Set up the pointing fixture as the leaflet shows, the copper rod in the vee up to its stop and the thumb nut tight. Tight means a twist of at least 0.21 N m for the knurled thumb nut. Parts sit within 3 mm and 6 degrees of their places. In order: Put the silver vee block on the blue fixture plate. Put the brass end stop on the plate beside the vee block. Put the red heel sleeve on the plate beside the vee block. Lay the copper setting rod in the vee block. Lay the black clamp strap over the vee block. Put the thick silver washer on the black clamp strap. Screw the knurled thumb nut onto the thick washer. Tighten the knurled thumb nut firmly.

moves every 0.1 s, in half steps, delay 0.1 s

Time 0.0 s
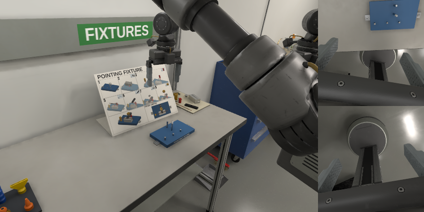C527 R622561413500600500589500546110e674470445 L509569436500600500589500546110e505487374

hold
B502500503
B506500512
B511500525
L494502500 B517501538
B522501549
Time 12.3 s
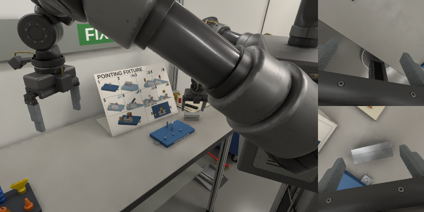C527 R552626490499596529600500503096e567527518 L439569364500600500538500592110e476488314

R500516502504500500500
R500532502510500500500e449516477
R500540500512500500500e433520466
R498540500514500502500e433530464
R500534502512500502500e447532469
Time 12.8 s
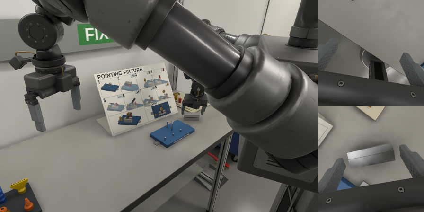C527 R552633491499593536600500503096e558530514 L439569364500600500538500592110e476488315

R502530502510500500500e457532473
R502518502
R502506500502500500500
hold
hold
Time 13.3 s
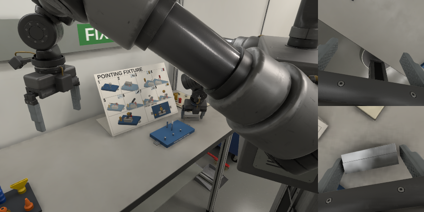C527 R553638491499591542600500502096e550536508 L439569364500600500538500592110e476488315

R500500500500500500460
R500500500500500500460
R500500500500500500460
R500500500500500500460
R500500500500500500490
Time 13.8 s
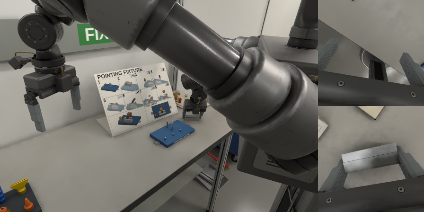C527 R552638491499591542600500502080e549536508 L439569364500600500538500592110e476488315

R500500500500500500490
R500496500498500500490
R502476498488500500500
R502458496478502499500
R508462492466508499500
R514472486456512501500
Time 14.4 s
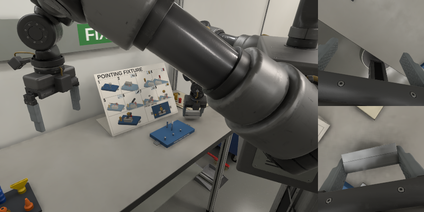C527 R553633491500595531600499501080e559531514 L439569365500600500538500592110e476488315

R514486486452516505500e669524556
R514496488452518505500e665542542
R516502490452518505500e645538523
R514500488450518507500e626528509
R512496488452518509500e608522500
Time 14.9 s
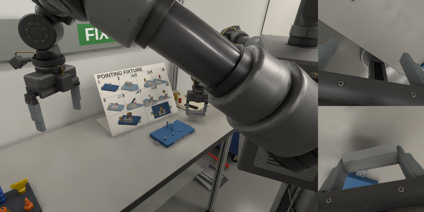C527 R557632487498599486599500486080e600535527 L439569365500600500538500592110e476488314

R512494490452520511500
R514498490452520513500
R512496490452520513500
R512494492452518515500
R510494492452518517500
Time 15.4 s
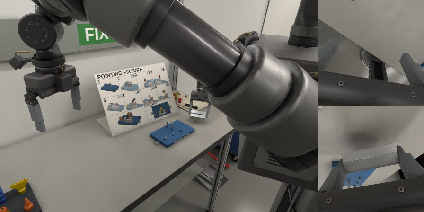C527 R560632484483583447595500469080e624541525 L439569365500600500538500592110e476488314

R510494492454520519500
R510492494454520519500
R512492496458518521500
R512494498464516519500
R508506498474510513500
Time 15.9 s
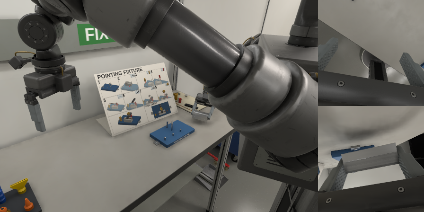C527 R563632483460552424588501453080e634544523 L439569365500600500538500592110e476488314

R504518498484504508500
R502514498e486516502
Re500508500
R502496498
hold
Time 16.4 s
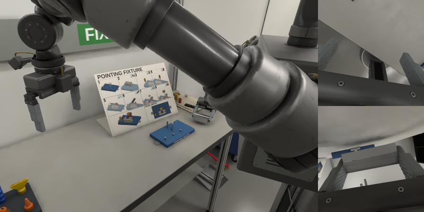C527 R563634483455542421587500450080e632547523 L439569365500600500538500592110e476488314

hold
hold
R498498498
hold
R500496498
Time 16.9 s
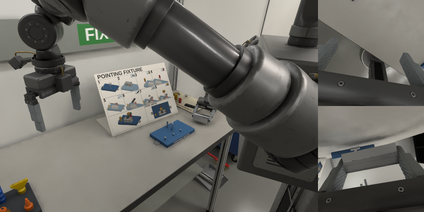C527 R563635482455542421587500450080e632547523 L439569365500600500538500592110e476488314

hold
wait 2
R500504500
R502512500
R502512498
R500508498498502500500
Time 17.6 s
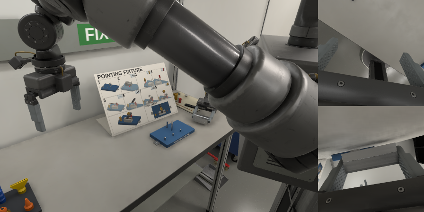C527 R563636482455542421587500450080e631548523 L439569365500600500538500592110e476488314

hold
R500498500
hold
hold
R500498498500500500514
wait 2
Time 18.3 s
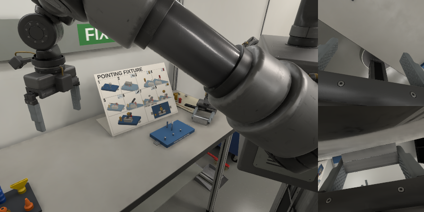C527 R563638482454542422586500450080e630549523 L439569365500600500538500592110e476488314

R502500500
R502502500502500500500
R500502500508500496500
R498502500518500490500
R498502498528500483500
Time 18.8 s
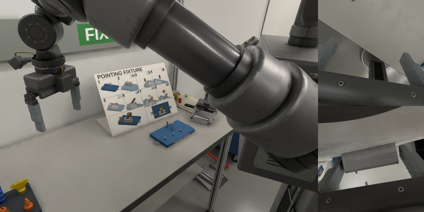C527 R563638482455546423586500449094e630548523 L439569365500600500538500592110e476488314

R500502498536500479500
R502502500539498477500
R502502500539498477500
R502500500539500477500
R502500502539500475500
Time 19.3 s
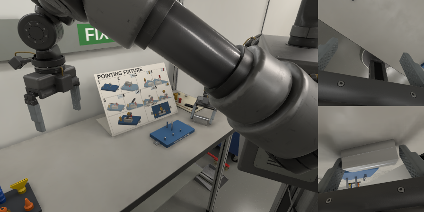C527 R563638482467576444587500450094e635544522 L439569364500600500538500592110e476488315

R502500502541500475500
R500498502541500477500
R500498502539500477500
R502498504539500475500
R500496504537500477500
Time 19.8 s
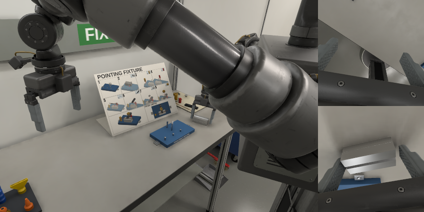C527 R564638483486596476586500450094e624544525 L439569364500600500538500592110e476488315

R500496502534500481500
R500498500524500485500
R502498500516500490500
R504500500508500494500
R502500500
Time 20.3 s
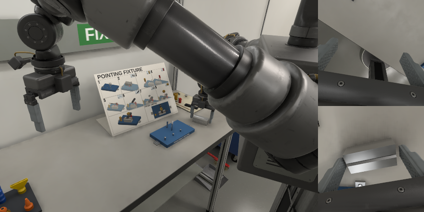C527 R564637484499600499586501450094e601544527 L439569364500600500538500592110e476488315

hold
hold
R500500498500500500460
R500500498500500500460
R500500500500500500460
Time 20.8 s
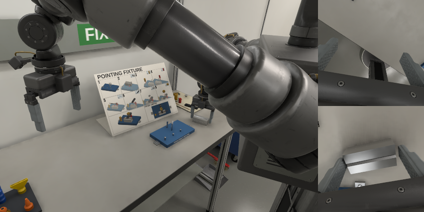C527 R564637484500600500586500450084e600544527 L439569364500600500538500592110e476488315

R502500500500500500460
R502496500500500500490
R500472500500500498490
R496444496502506500490e490460502
R473432475502536500500e450440495 Le500500498
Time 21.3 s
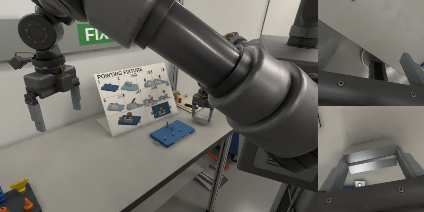C527 R564634484500600500586500449080e600543527 L439569365500600500538500592110e476488314

R453432451500568500500e406430484
R437440439500588500500e373406467
R433452438500596500500e373410453
R431456438500600500500e383428445
R434456435500600500500e397442442
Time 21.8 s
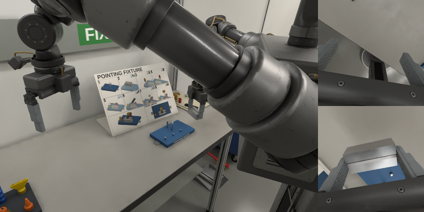C527 R550619471500600500533500406080e576524521 L439569364500600500538500592110e476488314

R434456435500600500500e409446440
R434458435500600500500e421450438
R439462439500594500500e435456439
R443468443500586500500e445462445
R459484461500562502500e461480461
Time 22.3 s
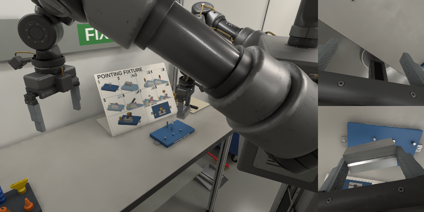C527 R533610454500600500447501415080e552510505 L439569364500600500538500592110e476488315

R477500477500538502500e473498477
R492504490498518500500e490504492
Re498500498
R500496500
hold
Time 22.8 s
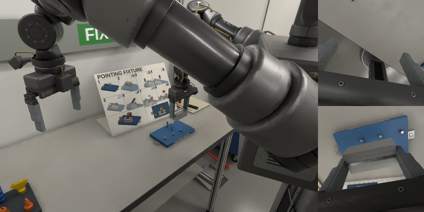C527 R528610450500600500427500431080e546509499 L439569365500600500538500592110e476488314

hold
hold
hold
R504496500
hold
hold
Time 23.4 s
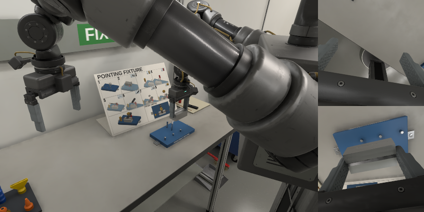C527 R529610450500600500427500431080e546509499 L439569364500600500538500592110e476488314

R500494500
hold
R500508500
R500530500
R500554500
R498566500500502500500
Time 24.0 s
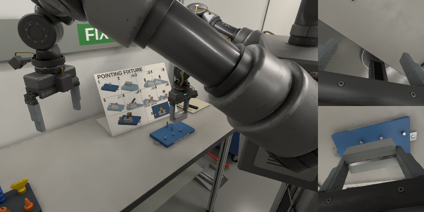C527 R529615450500600500427500431080e545512500 L439569364500600500538500592110e476488314

R498564500e480554492
R502550500e486542492
R502532498e492528496
R502516498
R500510500
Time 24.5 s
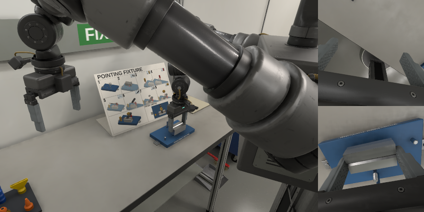C527 R528629450500600500427500432080e540525499 L439569364500600500538500592110e476488314

R502514500
R502514500
hold
hold
R500502500500500500511
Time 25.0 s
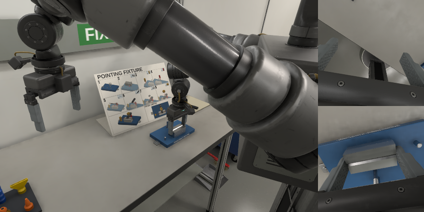C527 R528632450500600500427500432080e540528499 L439569364500600500538500592110e476488314

hold
hold
hold
R500496500
R502472498
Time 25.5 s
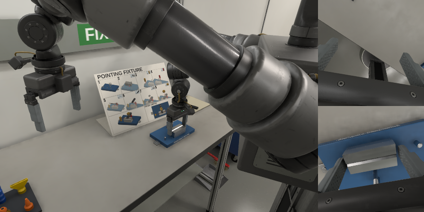C527 R528633450500600500427500432091e540529499 L439569364500600500538500592110e476488314

R504446502
R515424522500508500500
R529420543500518500500e565428539
R546448571500528500500e589454556
R560482591500536500500e612496573
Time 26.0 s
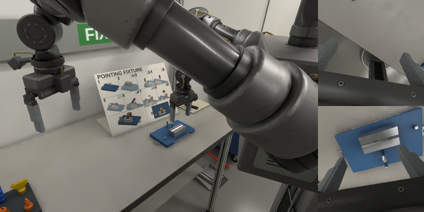C527 R532617456500600500421500439091e548516504 L439569364500600500538500592110e476488314

R566502600500540500500e630532581
R564506603500540500500
R562506603500540498500
R556504601500540498500
R542504607502542500500
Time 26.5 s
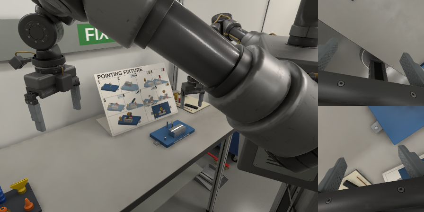C527 R549617483500600499404500471091e583521522 L439569365500600500538500592110e476488314

R527504615502544500500
R505506618502546498500
R483506616502544498500e530506503
R465504615502542500500e498498500
R453504611502540500500e472490499
